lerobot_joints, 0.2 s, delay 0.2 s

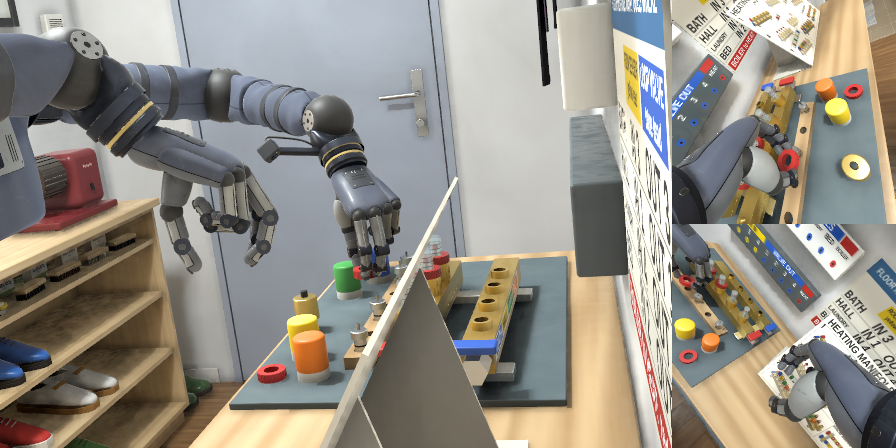R joints 98 69 -96 133 -118 67 -121, 458 -220 214, 0 1 -100, 98 20 0, 40, tips 15 19 124, 24 74 125, 7 74 125, -10 40 66, -22 39 59. L joints 76 45 -88 96 87 -46 -13, 554 118 95, 0 0 -100, -48 88 0, 27, tips 15 -24 125, 23 -65 125, 6 -66 125, -10 -41 57, -22 -41 52. Torso joints 756. Base. Camera 689 -990 399, -15 97 -21, 98 12 -14
{"right_j1.pos": 97.5, "right_j2.pos": 69.4, "right_j3.pos": -95.6, "right_j4.pos": 133.4, "right_j5.pos": -118.1, "right_j6.pos": 67.4, "right_j7.pos": -121.1, "right_grip.pos": 42, "right_thumb_x.pos": 15.1, "right_thumb_y.pos": 19.0, "right_thumb_z.pos": 124.2, "right_index_x.pos": 23.7, "right_index_y.pos": 74.4, "right_index_z.pos": 124.9, "right_middle_x.pos": 6.5, "right_middle_y.pos": 74.4, "right_middle_z.pos": 124.7, "right_ring_x.pos": -10.2, "right_ring_y.pos": 40.5, "right_ring_z.pos": 65.9, "right_little_x.pos": -21.8, "right_little_y.pos": 38.9, "right_little_z.pos": 59.4, "left_j1.pos": 75.7, "left_j2.pos": 44.9, "left_j3.pos": -88.4, "left_j4.pos": 95.8, "left_j5.pos": 87.1, "left_j6.pos": -46.4, "left_j7.pos": -13.4, "left_grip.pos": 28, "left_thumb_x.pos": 15.0, "left_thumb_y.pos": -23.6, "left_thumb_z.pos": 124.5, "left_index_x.pos": 23.4, "left_index_y.pos": -65.2, "left_index_z.pos": 125.1, "left_middle_x.pos": 6.3, "left_middle_y.pos": -66.0, "left_middle_z.pos": 124.8, "left_ring_x.pos": -9.6, "left_ring_y.pos": -40.7, "left_ring_z.pos": 57.0, "left_little_x.pos": -21.6, "left_little_y.pos": -40.9, "left_little_z.pos": 51.7, "t1.pos": 755.5, "forward.pos": 0.0, "left.pos": 0.0, "turn_left.pos": 0.0}

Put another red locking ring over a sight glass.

{"right_j1.pos": 97.4, "right_j2.pos": 69.4, "right_j3.pos": -95.7, "right_j4.pos": 133.4, "right_j5.pos": -118.2, "right_j6.pos": 67.3, "right_j7.pos": -121.2, "right_grip.pos": 42, "right_thumb_x.pos": 15.3, "right_thumb_y.pos": 19.1, "right_thumb_z.pos": 124.2, "right_index_x.pos": 23.7, "right_index_y.pos": 74.6, "right_index_z.pos": 124.9, "right_middle_x.pos": 6.6, "right_middle_y.pos": 74.2, "right_middle_z.pos": 124.4, "right_ring_x.pos": -10.3, "right_ring_y.pos": 40.8, "right_ring_z.pos": 65.9, "right_little_x.pos": -21.5, "right_little_y.pos": 38.9, "right_little_z.pos": 59.4, "left_j1.pos": 82.0, "left_j2.pos": 35.4, "left_j3.pos": -89.7, "left_j4.pos": 93.2, "left_j5.pos": 71.9, "left_j6.pos": -50.5, "left_j7.pos": 19.0, "left_grip.pos": 13, "left_thumb_x.pos": 16.0, "left_thumb_y.pos": -34.0, "left_thumb_z.pos": 122.4, "left_index_x.pos": 22.5, "left_index_y.pos": -60.1, "left_index_z.pos": 123.7, "left_middle_x.pos": 6.3, "left_middle_y.pos": -61.0, "left_middle_z.pos": 123.0, "left_ring_x.pos": -10.5, "left_ring_y.pos": -43.0, "left_ring_z.pos": 55.7, "left_little_x.pos": -21.4, "left_little_y.pos": -41.4, "left_little_z.pos": 51.3, "t1.pos": 756.0, "forward.pos": 0.0, "left.pos": 0.0, "turn_left.pos": 0.0}
